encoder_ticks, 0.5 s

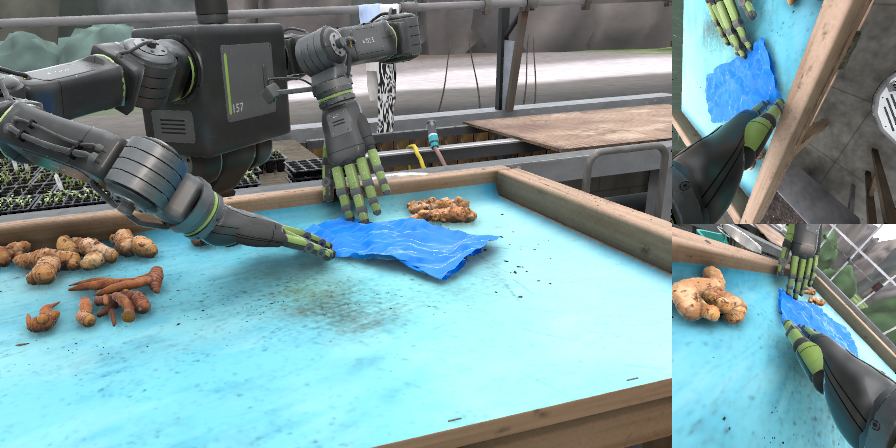R joints 59 84 -70 84 133 -68 -80, 406 -423 874, 1 15 -99, 38 92 14, 29, tips 56 104 74, 26 142 99, 5 155 100, -17 144 99, -40 123 85. L joints 96 -8 -92 86 77 -87 22, 399 -119 940, 9 55 -83, -42 78 47, 30, tips 53 -103 77, 26 -142 99, 4 -154 101, -17 -143 100, -39 -123 85. Torso joints 375. Camera 843 -971 1181, -48 82 -31, 87 49 -5
2720,2999,1252,3009,3565,1273,1137,29,56,104,74,26,142,99,5,155,100,-17,144,99,-40,123,85,3145,1959,999,3031,2929,1056,2304,30,53,-103,77,26,-142,99,4,-154,101,-17,-143,100,-39,-123,85,375

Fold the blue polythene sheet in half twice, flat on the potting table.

2756,2970,1284,2975,3529,1250,1216,29,56,104,74,26,142,99,5,154,102,-17,146,96,-40,123,85,3145,1957,998,3028,2932,1053,2299,31,54,-102,78,26,-142,99,4,-154,102,-18,-143,99,-39,-122,86,375
